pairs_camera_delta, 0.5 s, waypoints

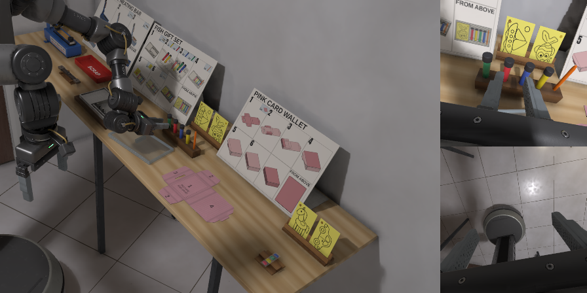R -393 75 1154, -11 79 60, -39 52 -76, 110. L -219 -88 1960, 71 -1 70, 61 50 -61, 30. Base. Camera 1226, 11 -79 -60

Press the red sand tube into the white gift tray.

R: position x=+0 y=+0 z=+0 | L: position x=+15 y=+12 z=+39 rotation rx=+4.7 ry=+0.0 rz=-2.6 | base forward=+0 left=+0 turn_left=+0.0
